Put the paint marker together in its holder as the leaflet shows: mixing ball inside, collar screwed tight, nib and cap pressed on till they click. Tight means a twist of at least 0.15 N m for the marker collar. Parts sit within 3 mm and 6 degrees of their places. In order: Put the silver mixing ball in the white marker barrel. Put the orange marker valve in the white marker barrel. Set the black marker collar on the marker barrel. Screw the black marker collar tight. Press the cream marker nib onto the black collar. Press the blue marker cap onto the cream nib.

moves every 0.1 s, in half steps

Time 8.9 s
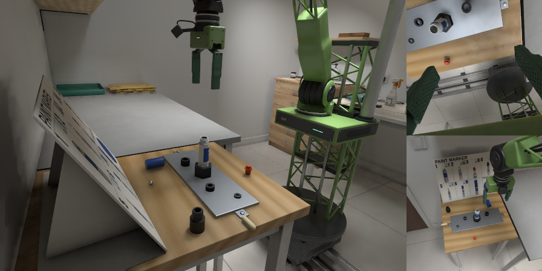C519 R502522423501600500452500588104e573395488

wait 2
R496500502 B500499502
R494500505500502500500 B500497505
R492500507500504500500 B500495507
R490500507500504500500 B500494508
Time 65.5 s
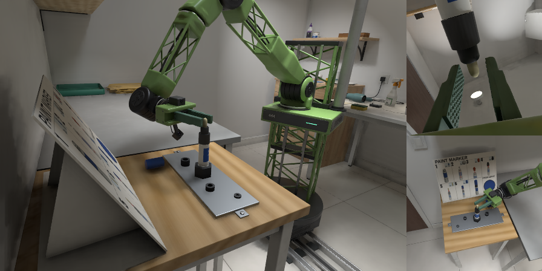C519 R507541397577503436564500577030e513450484

R503510501535500542500
R503510501542500552500
R498514501545500552500
R495512503543500553500
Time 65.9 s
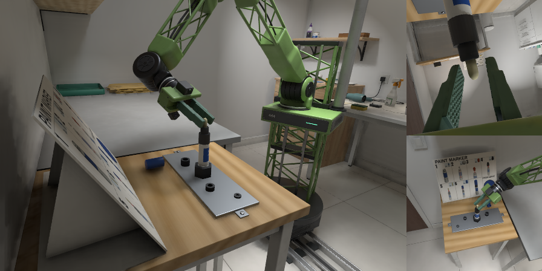C519 R507544397567550445564500577030e525435488

R493512504543500553500
R493512504543500553500
R492510507543500553500
R492508507540502548500
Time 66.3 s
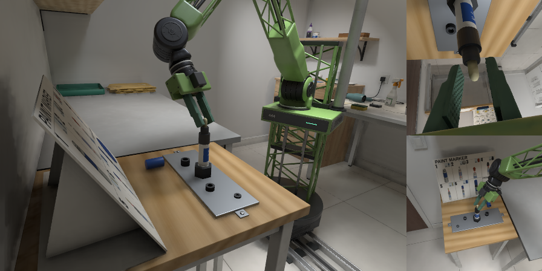C519 R506546398544583464563500577030e540423487

R494506506537500546500
R494506506536500544500
R494504506535500542500
R492504507533500541470
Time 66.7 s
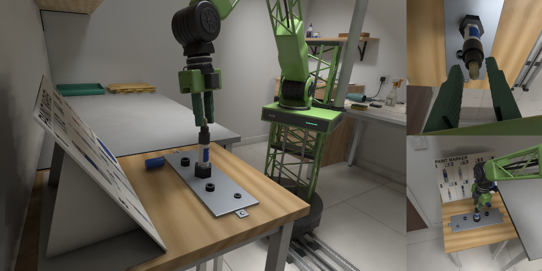C519 R504547400510599491564501577030e553419482

R493504504524500528500
R498502501512500512500
hold
R501502502
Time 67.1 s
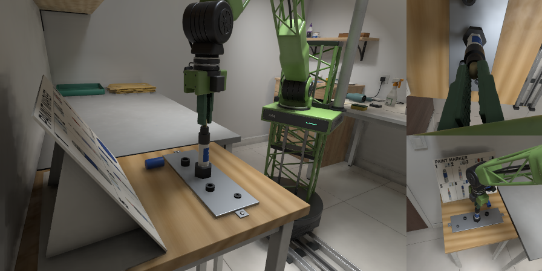C519 R503547400501600499564500577011e557419478

hold
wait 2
R500506500
R500512500
hold
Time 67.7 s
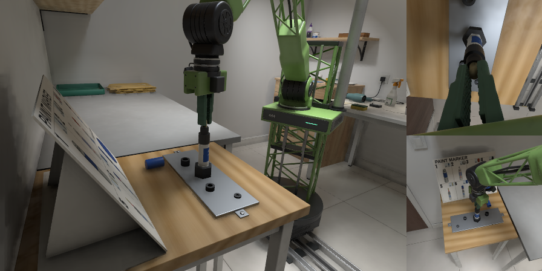C519 R503548400501600499564500577011e557419478

hold
R500504500
R502498499
R502490499
R500486500
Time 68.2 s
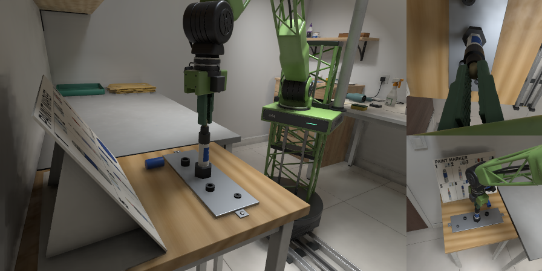C519 R503547400501600499564500577011e557419478

R500490500
hold
hold
R500504500
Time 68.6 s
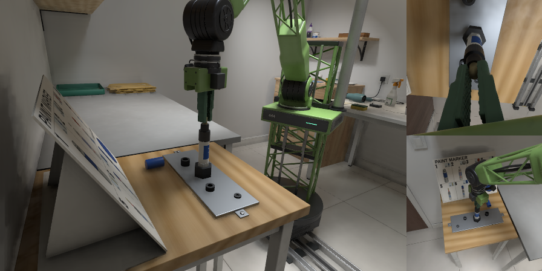C519 R503546400501600499564500577011e557418479

R500510500
R500512500
R501508502500500500515
R501502502500500500509
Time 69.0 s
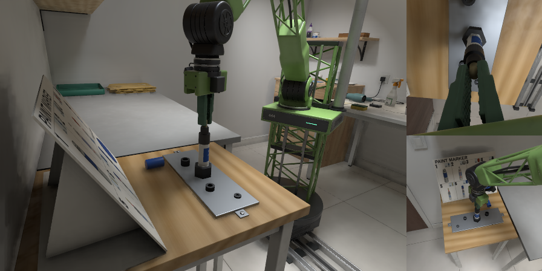C519 R503548400501600499564500577011e557419478

hold
hold
hold
hold
R499478498500488500534
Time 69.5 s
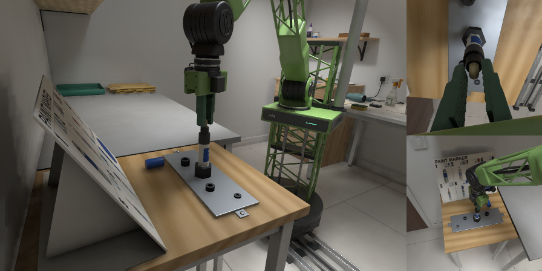C519 R504548400501600499564500577020e557419478

R497460499500472500500
R497460502500452500500
R494474501500436500500
R489478502500430500500
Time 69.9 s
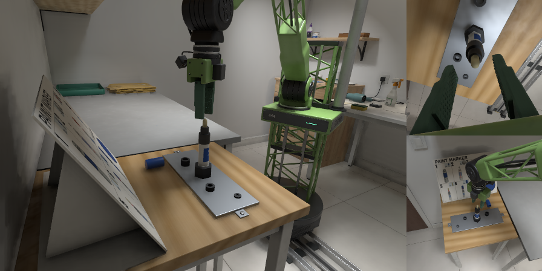C519 R503540400501600500533500594053e558416481

R484480505500428500500
R474484506500428500500
R467486508500428500500
R461492509500428500500
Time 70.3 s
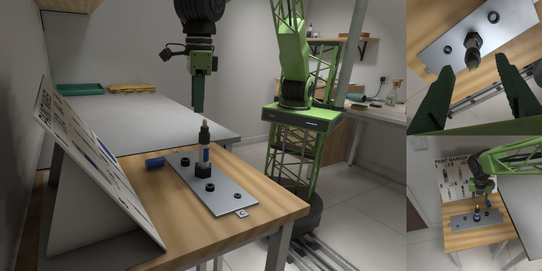C519 R497536402501600500478500598054e556416482

R457496509500426500500
R455502510500426500500
R456506512500428500500
R456510512500428500500
